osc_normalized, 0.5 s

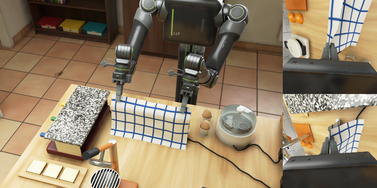R 656 -230 1086, 53 0 -85, -85 0 -53, 3. L 655 60 1085, 52 -8 -85, -85 -2 -52, 3. Camera 1641 159 2025, -73 -21 -66, -27 96 -1

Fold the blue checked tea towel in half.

[-0.140, -0.002, 0.243, -0.003, -0.289, 0.002, 0.89, -0.145, 0.001, 0.250, 0.009, -0.224, 0.011, 1.00]
